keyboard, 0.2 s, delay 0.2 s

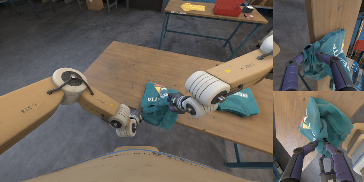R 173 479 271, -9 85 52, 14 52 -84, 1, tips 0 -7 147, 0 10 148. L 33 600 274, 32 70 64, 23 -71 66, 3, tips 0 -6 143, 0 -25 145. Base. Head 0 54. Camera 645, 0 81 59, 100 0 0

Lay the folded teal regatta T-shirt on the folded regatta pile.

R> x1 L> x3
